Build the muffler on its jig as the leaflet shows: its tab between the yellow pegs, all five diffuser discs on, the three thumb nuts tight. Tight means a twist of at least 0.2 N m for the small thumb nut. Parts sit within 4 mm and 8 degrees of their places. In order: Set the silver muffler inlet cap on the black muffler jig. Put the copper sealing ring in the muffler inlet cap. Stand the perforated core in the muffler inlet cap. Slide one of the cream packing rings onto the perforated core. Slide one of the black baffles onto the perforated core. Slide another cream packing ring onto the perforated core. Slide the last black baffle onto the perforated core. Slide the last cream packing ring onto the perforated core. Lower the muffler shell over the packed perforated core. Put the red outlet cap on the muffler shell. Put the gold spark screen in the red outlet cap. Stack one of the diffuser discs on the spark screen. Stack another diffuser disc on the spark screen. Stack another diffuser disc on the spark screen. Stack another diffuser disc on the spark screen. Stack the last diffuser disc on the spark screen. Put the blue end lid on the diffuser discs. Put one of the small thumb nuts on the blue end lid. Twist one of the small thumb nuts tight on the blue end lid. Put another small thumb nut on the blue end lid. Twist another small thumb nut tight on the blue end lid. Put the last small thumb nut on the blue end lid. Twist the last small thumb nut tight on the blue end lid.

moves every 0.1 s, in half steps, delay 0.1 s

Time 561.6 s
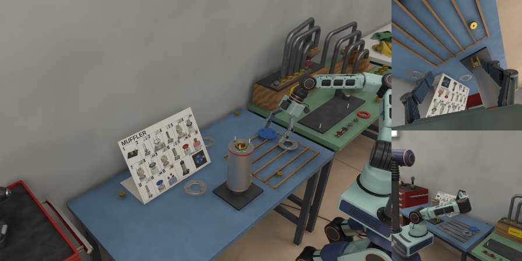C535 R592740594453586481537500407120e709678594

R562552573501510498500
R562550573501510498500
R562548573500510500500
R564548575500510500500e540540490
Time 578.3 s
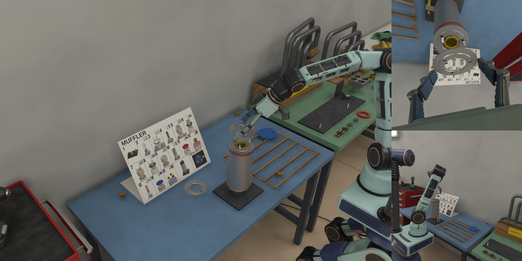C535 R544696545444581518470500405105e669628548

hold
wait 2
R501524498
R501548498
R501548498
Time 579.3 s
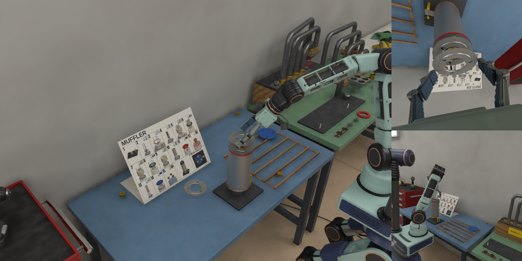C535 R544707544444581518470500405105e667628547

R501530498e492504502
R500528500e493504503
R500520500e494502501
R502510501e497500501
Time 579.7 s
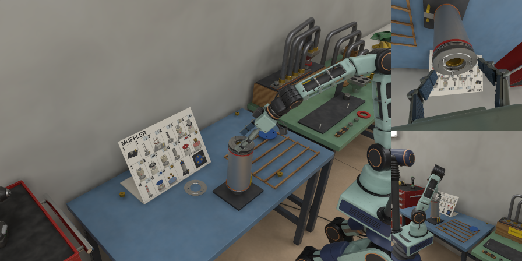C535 R544713544444581518470500405105e665628547

Re499500502
hold
hold
R500498500500500500515
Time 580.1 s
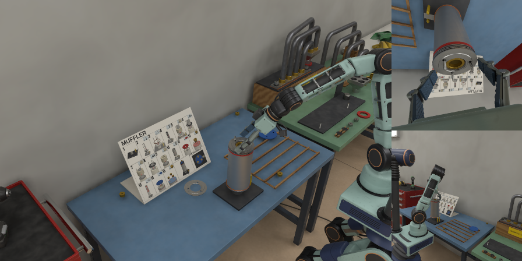C535 R544715545444581518470500405105e665628547

hold
R500496500
R498492499
R493470503
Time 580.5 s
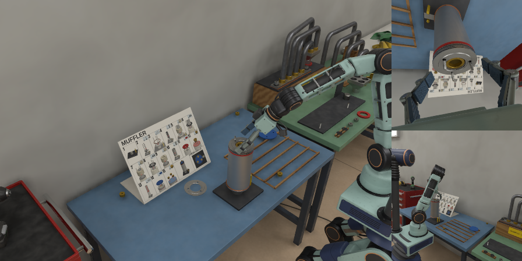C535 R544714545444581518470500405120e665628547

R485446509502502501500
R470434521501514503500
R453434529501526503500e461506494
R444448535502532504500e443512496
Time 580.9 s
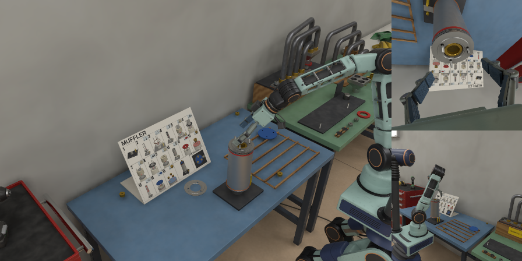C535 R541704547444580520466500406120e664628547

R441466543504534505500
R439488546503534507500
R441506547503534507500
R448524547504532505500
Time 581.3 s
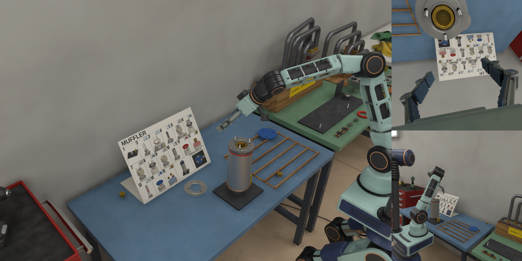C535 R528696556449579535444500417120e650632547

R457534541504528505500
R469534533502520504500
R481526521503512502500
R492514509
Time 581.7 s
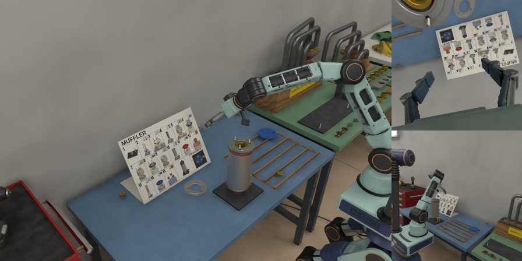C535 R519703564456577546428500431120e636639547

R497504501
hold
hold
hold
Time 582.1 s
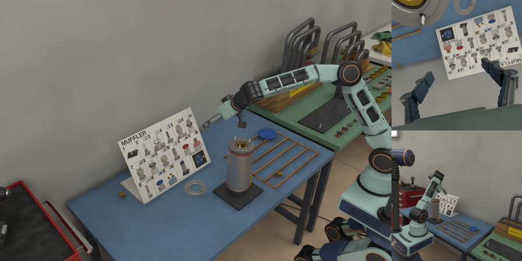C535 R518704566456576548426500432120e634640547

hold
B495505500
B488512500
B480520501
R499500497 B475526501
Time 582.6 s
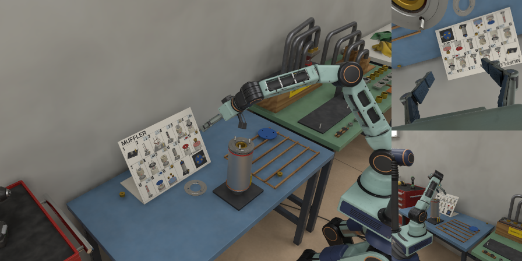C535 R517704563456576548426500432120e634640544

B471529501
B471529500
B474526500
B480521500
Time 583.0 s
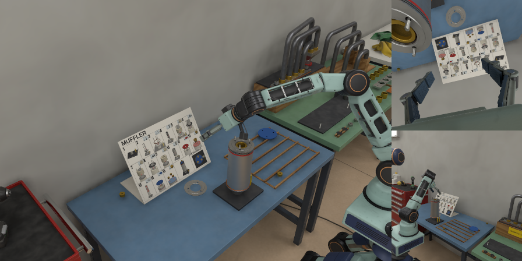C535 R516704545456576548427500432120e633640527

B487514501
hold
hold
hold
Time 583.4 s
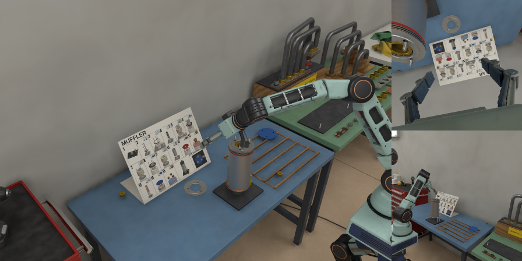C535 R516704535456576548427501432120e633640517

hold
hold
hold
R499474502
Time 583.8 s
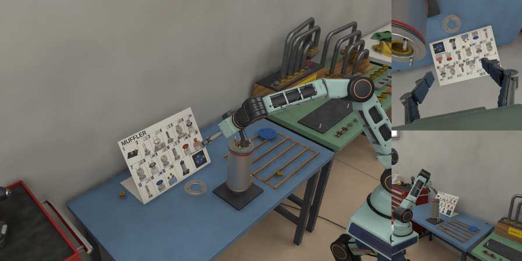C535 R516704536456576548427500432120e633640518

R495454504
R487470509500506500500
R477506516502512501500
R468544524503518502500
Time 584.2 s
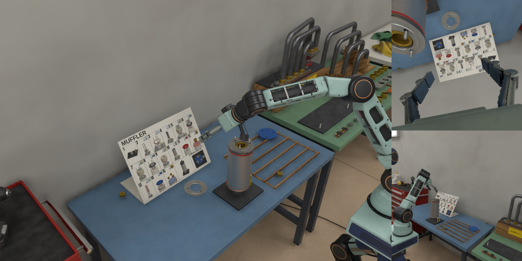C535 R515698537457576548426500433120e632641517

R464566529502522504500
R461584532503524502500
R459592533503524502500e428570497
R462596530503522502500e433574497
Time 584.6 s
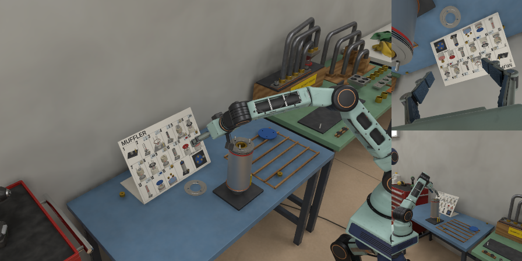C535 R507711543464575556416500446120e619650516

R468596527503520502500e441572493
R475600520502516504500e452566493
R481604514502510504500e463558498
R489604510e472550503
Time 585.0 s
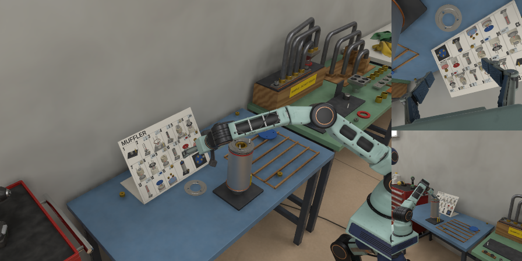C535 R500733549473574562409500460120e605667514

R493604503
R497600501
R498590499
R500568500
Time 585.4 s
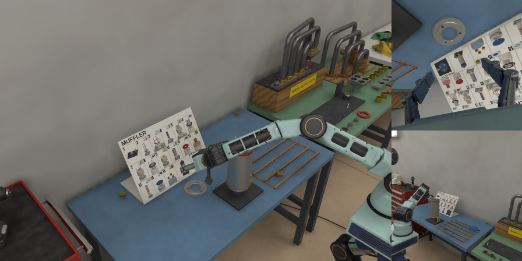C535 R498756550473573563408500461120e600677515

R499544502
R500518500
hold
hold
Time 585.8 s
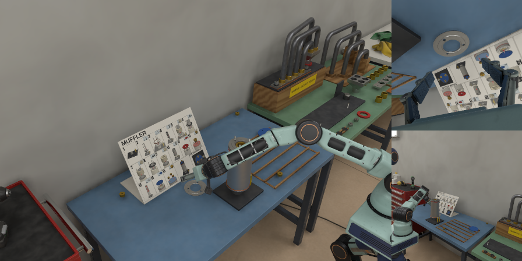C535 R498767550473573563408500461120e598682515

hold
hold
R499530509499500497495
R496560517498500496500
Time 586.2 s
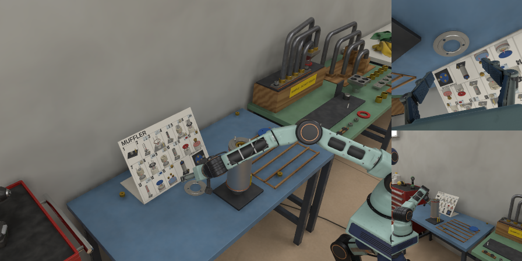C535 R498767550473573563408500461120e598682515

R495576516e487554509
R497564508
R501550503
R500534500
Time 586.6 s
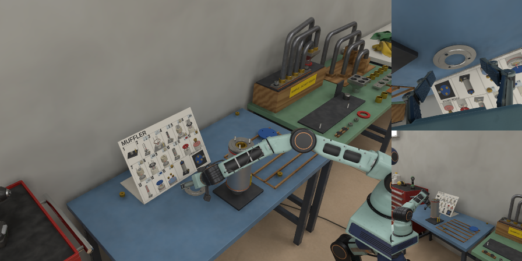C535 R498782553475574562408501461115e595692516

R498516499
hold
hold
R500504500498500499490
R500504500498500499490
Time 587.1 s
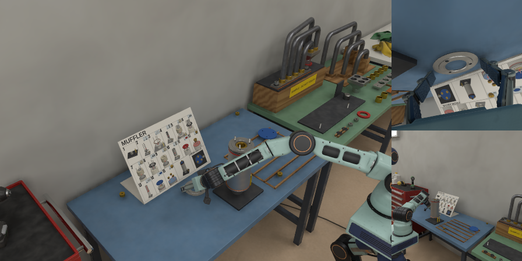C535 R498784553474574563408501461115e595695515

R500504500500500500490
R500508500500500500493
hold
hold
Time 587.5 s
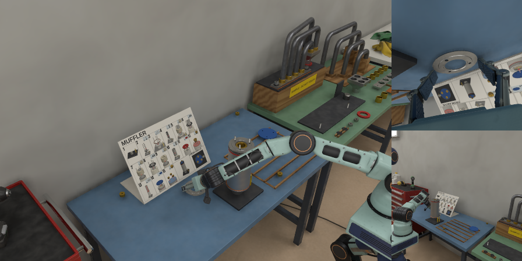C535 R498784553474574562408501461105e595694515

R500492500
R500458500498498499500
R502420501500494500500
R504394498500486500500e533422523
